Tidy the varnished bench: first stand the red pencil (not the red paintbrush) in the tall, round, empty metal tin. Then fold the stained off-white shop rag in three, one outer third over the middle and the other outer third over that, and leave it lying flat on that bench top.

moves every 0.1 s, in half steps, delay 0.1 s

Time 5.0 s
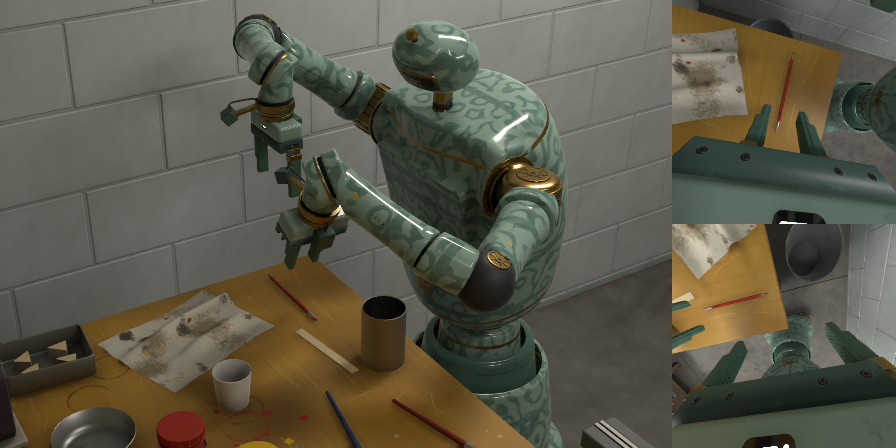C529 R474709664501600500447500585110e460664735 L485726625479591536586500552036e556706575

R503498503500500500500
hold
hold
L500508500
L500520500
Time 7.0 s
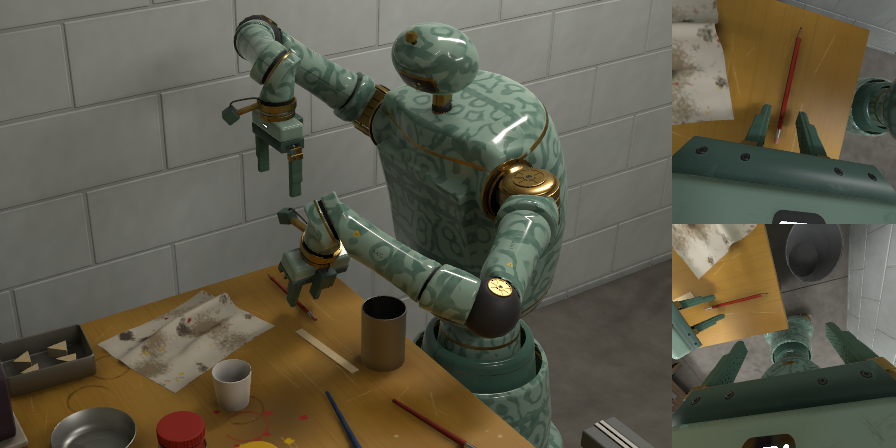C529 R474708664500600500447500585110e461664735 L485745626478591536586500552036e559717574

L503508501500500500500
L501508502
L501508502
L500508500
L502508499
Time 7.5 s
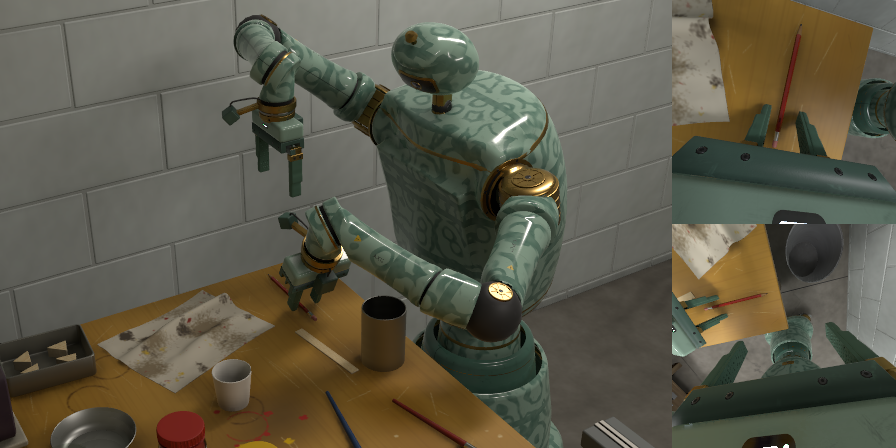C529 R474708664500600500447500585110e461664735 L485748626478591536585500552036e559719574

L503508501
L501508502
L500508500
L500498500
hold
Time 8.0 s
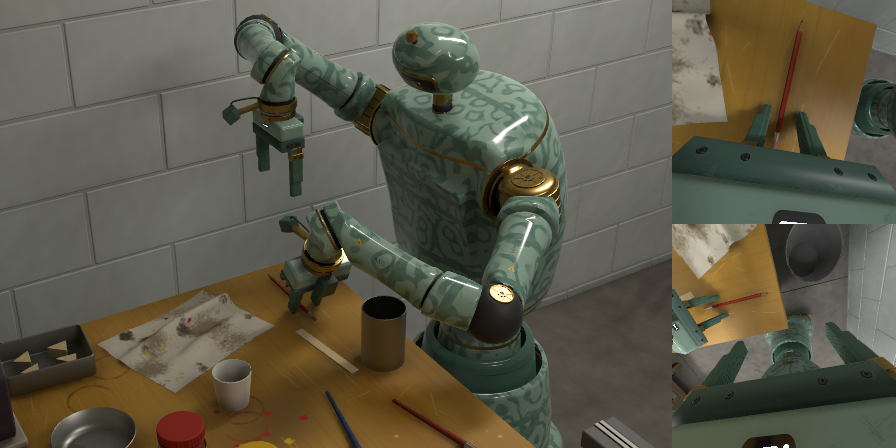C529 R474708664500600500447500585110e461664735 L485749626478590537585500552036e560720574

hold
L503500501
hold
hold
L500498500500500500464
hold
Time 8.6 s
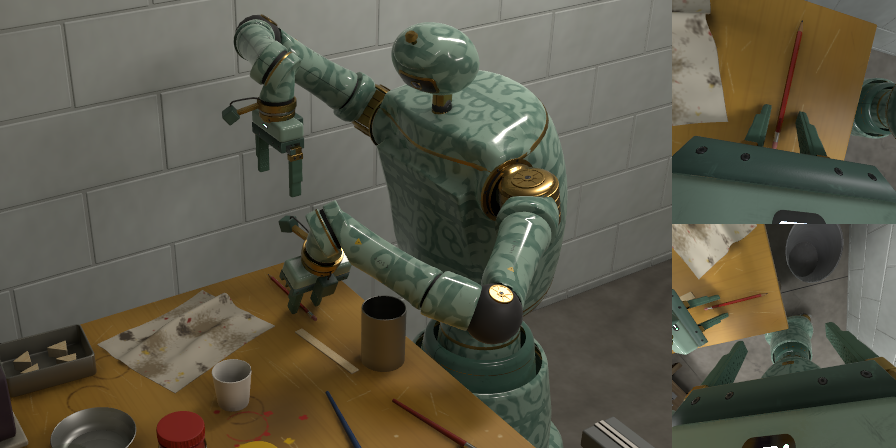C529 R474708664500600500447500585110e461664735 L485749626478591536585500552036e560719574

hold
hold
hold
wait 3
L504484499497500499500
L506466494493502498500
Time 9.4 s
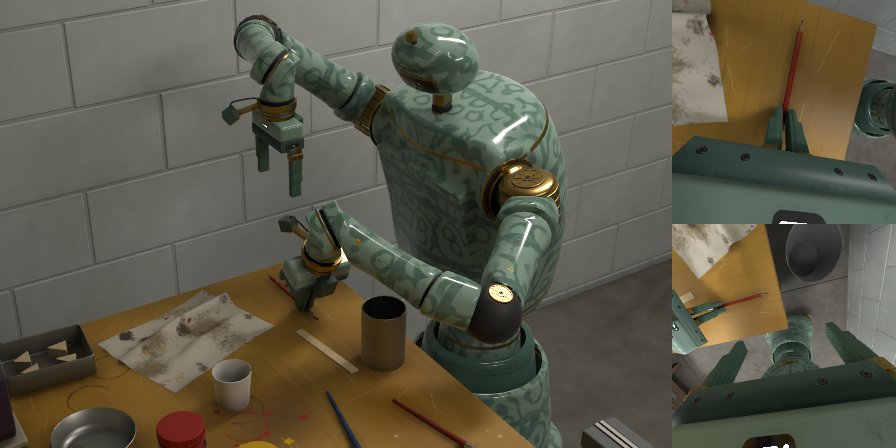C529 R474708664500600500447500585110e460664735 L485749626478591536585500552006e560719574

L510442486487506498500
L518424478482508495500
L527414466474510491500
L532410456467512489500
L535410451465514488500
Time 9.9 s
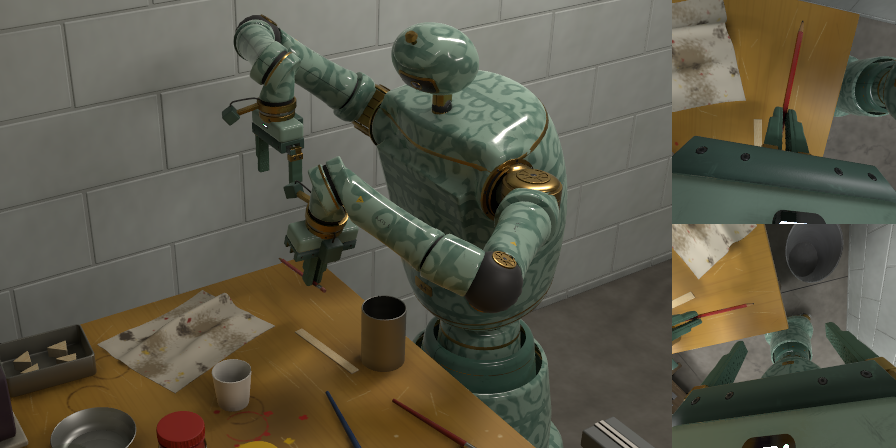C529 R474708664500600500447500585110e460664735 L490731620484596521589504546006e558705574

L537408451462516487500
L538410448462516487500
L539412446460514487500e527402527
L543420438457516489500e548384539
L549430430453518485500e559392542
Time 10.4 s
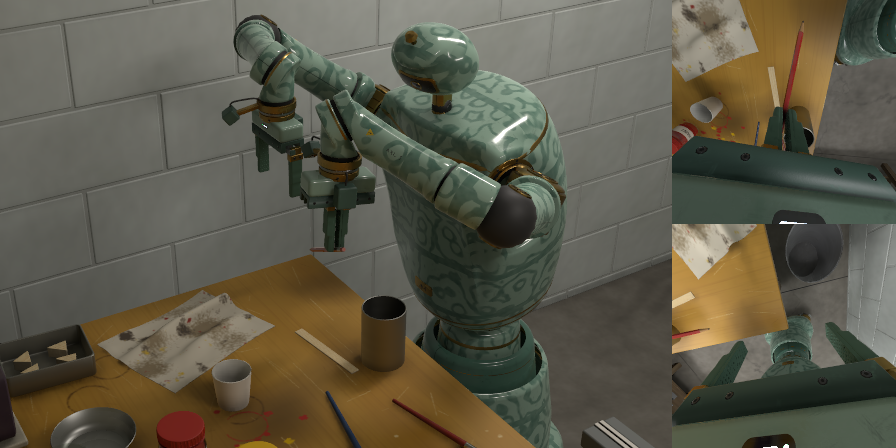C529 R474708664500600500447500585110e460664735 L500707605495599488595508531006e562680579

L557440421449520485500e559424534
L559448414446520483500e555456520
L559454414446520483500e554472512
L552458420449518485500e554484506
L541466443461514489500e541492504
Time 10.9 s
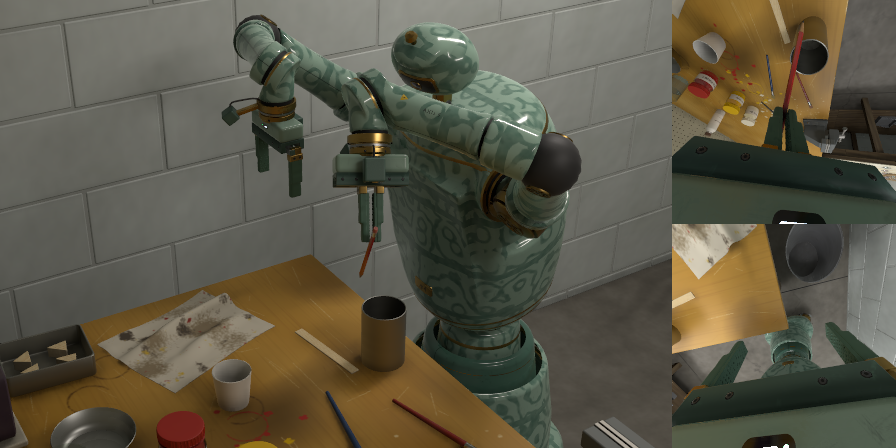C529 R474708664500600500447500585110e460664735 L515693583502583445599505510006e578662586

L528478462474508491500e528494504
L513490481488504495500e516494503
L505496494e504498501
hold
hold
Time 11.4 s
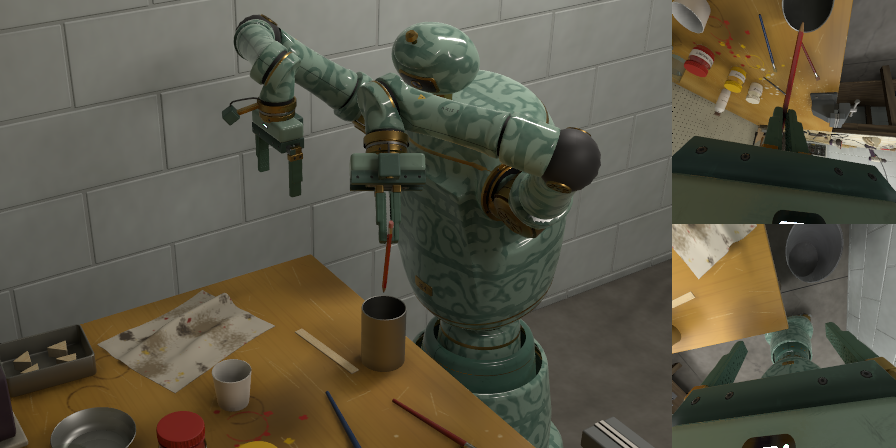C529 R474708664500600500447500585110e460664735 L520689576502574432600501503006e585660586

L501510504
L500524506
L501546508
L499564511
L500576513499500498500
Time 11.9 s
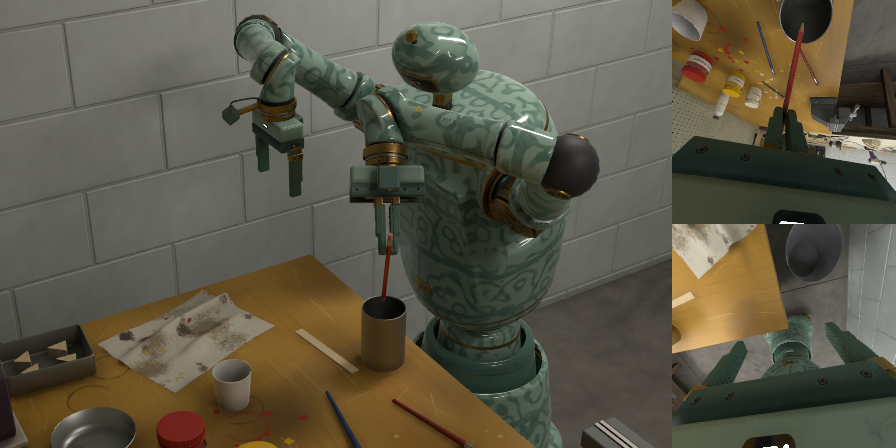C529 R474708664500600500447500585110e460664735 L519696577502573432600501504006e584662585

L500578513
L500570513
L499558511
L501544510e488524487
L502534508
